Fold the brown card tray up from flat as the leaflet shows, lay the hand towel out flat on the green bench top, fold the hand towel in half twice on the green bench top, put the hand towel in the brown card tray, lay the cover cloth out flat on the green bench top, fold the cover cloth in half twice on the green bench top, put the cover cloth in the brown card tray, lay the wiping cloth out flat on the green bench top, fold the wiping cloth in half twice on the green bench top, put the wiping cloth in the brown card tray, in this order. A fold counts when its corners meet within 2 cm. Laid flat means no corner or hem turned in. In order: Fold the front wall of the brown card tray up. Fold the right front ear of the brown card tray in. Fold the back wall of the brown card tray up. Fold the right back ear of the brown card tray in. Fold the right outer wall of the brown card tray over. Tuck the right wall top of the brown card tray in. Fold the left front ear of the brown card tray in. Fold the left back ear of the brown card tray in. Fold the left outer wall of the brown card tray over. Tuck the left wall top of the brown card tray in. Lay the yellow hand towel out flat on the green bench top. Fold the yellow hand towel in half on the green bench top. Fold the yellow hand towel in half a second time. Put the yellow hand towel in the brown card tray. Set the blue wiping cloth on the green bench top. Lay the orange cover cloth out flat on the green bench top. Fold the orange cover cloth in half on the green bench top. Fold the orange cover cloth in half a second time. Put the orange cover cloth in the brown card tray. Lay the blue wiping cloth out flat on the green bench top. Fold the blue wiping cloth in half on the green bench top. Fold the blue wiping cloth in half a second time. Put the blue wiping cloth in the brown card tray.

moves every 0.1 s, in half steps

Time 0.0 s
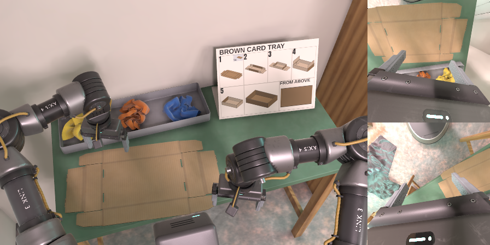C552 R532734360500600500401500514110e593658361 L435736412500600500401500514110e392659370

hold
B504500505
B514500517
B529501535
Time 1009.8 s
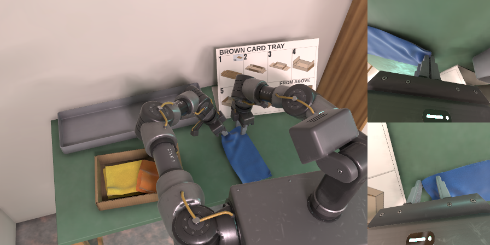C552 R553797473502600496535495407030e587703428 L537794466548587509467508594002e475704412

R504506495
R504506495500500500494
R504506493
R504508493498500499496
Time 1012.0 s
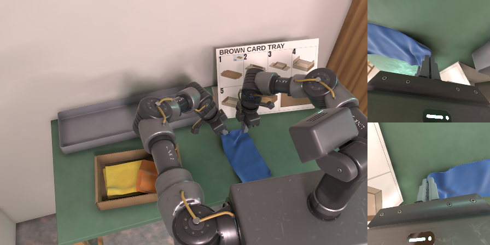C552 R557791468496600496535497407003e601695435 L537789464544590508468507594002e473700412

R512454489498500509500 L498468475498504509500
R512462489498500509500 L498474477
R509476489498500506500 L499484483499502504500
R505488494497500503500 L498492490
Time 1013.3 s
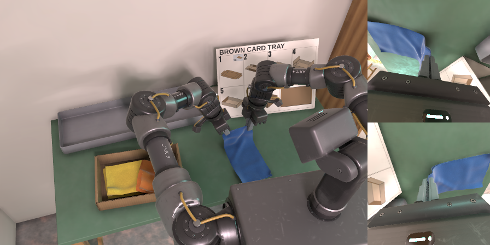C552 R559781463491599495536499407003e615687439 L537780457540591507469507595002e469691411

R513470464504502501500 L507458461
R514472456504500501500 L510460455503500503500
R517472453504500501500 L514464451504500501500
R518476455506500500500 L513472448506500502500
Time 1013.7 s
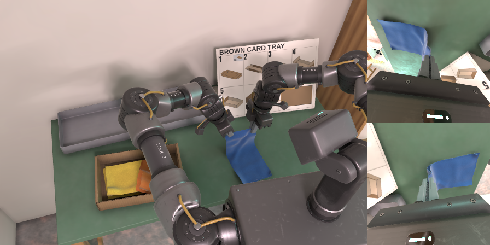C552 R561775455489599499536503407003e623683440 L540772449540591510469504595002e464686409

R517482459506498500500 L511480451504500501500
R515488468504498501500 L509484460504500501500e491482495
R512492474503498500500 L508490467503500503500
R510496482503500500500 L504494477503502503500
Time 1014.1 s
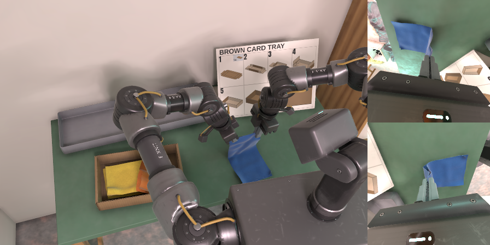C552 R564772447488599502537506407003e628680440 L542768440539591513468500595002e462683408

R508500491 L502500489
hold
hold
hold
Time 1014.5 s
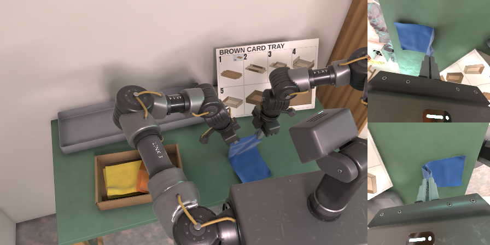C552 R565772446488599503537507407003e629680440 L542768439539591513469499595002e462683408

hold
R504498495 L499500492502500501500
R505494488502498501500 L500498484503500503500
R505492485 L503496481503500503500
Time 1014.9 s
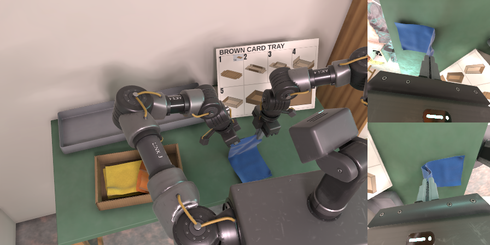C552 R565771445488599503537507407003e630680440 L543768437539591514469498595002e461682408

R506492487504498501500 L502496483503500503500
R508492488 L502498483503502503500
R508492488504500501500 L500498484503502503500
R505496491502500501500 L501500490
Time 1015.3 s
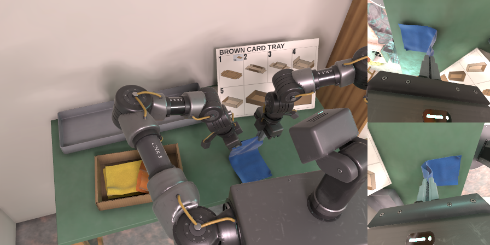C552 R565769442486599505538510408003e632679440 L544767434538591516470495595002e461682407

hold
hold
hold
hold
R503500503497496500500
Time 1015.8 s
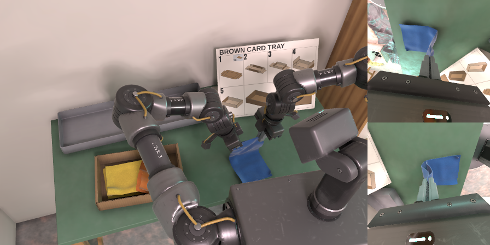C552 R565769442485599505538511408003e632679440 L544767433538591517470495595002e461682407

R503500503496490502500
R503500503493484505500
R504502501491478508500
R503502503488474511500
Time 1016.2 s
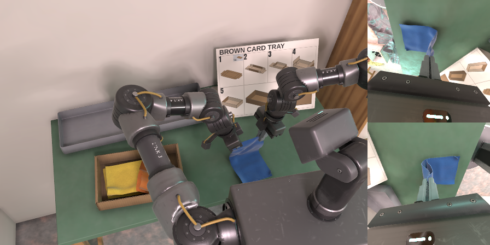C552 R565769442482598499547508412003e635680440 L544767433538591517470495595002e461682407

R503500503488470514500
R503500503490470515500
R503500503488470516500e524506497 L496502499
R504500501490472515500
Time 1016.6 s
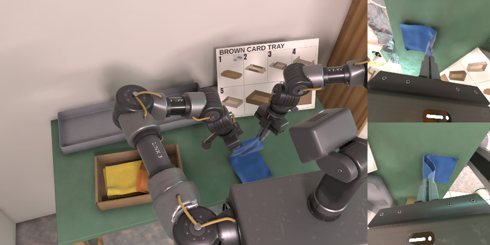C552 R565769442473595487563507423004e641682440 L544767433538591517470495595002e461682407

R504500501491476513500
R504502501494482510500
R504502501495486509500
hold
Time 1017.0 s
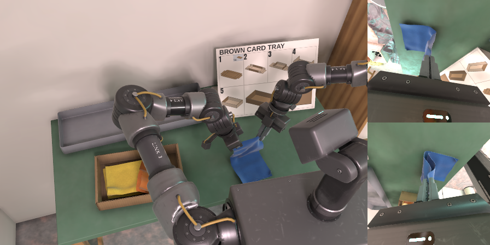C552 R565769442467592479572510432004e644683439 L544766433538591517470495595002e461682407

R504502501499496502500
hold
hold
hold
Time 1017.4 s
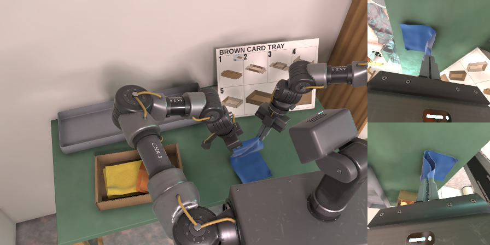C552 R565769442467592478573510433004e644684439 L544767433539591517470495595002e461682407

R507502498501504496500 L497506495500500503500
R508506494504506493500 L501508490
R509510489508510491500 L502512486502500504500
R509514489509512489500 L502514483
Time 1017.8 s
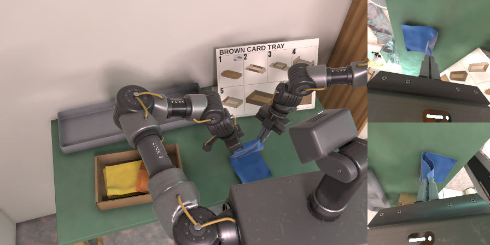C552 R566771440469594483570510429004e644684439 L545768432538591518470494595002e462683408

R512516486512514489500 L504520480505502504500
R512520484512516489500 L506524478505502504500
R513526479515518489500 L510528474507504504500
R514530478518518489500 L511530469507504504500
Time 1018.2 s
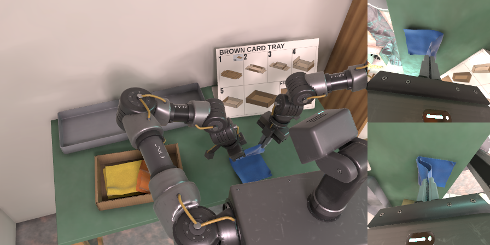C552 R568775437474597495562512423003e643685439 L547772427537591521472489595002e463686409

R514534475521518491500 L512534468509504505500
R514538475522518493500 L510538467509504505500
R515540473521516494500 L510542467509504505500e525528511
R514540475520514496500 L508542470512504505500
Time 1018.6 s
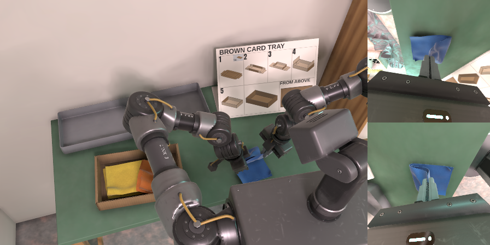C552 R570782432479597511553521418003e639688440 L549780421535590526475482595002e467692410

R511536481518510497500 L507540471509504505500
R510532482517508496500 L507536474509502505500
R509526487514506496500 L506530478507502504500
R508524488513506498500 L506524481506502502500
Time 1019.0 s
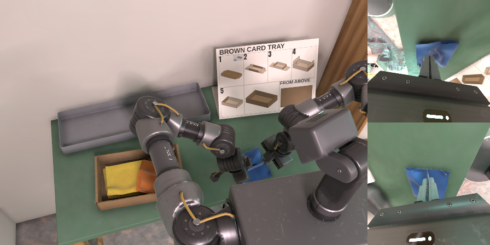C552 R572788428481595523549529418003e633693440 L551786416534589531477476594002e471698412

R508520494510504498500 L503522484505502504500
R508516494507502498500 L502518489
R505510497504502498500 L501512493
hold
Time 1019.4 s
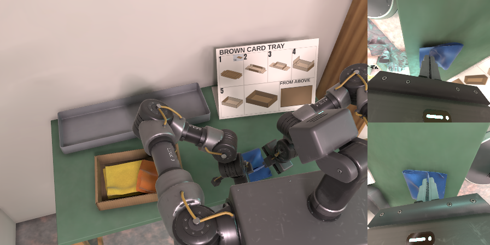C552 R572791427481594527548533419003e630696440 L552789414533589532478474594002e473702412

hold
L498502499502500501500
L498502499
hold
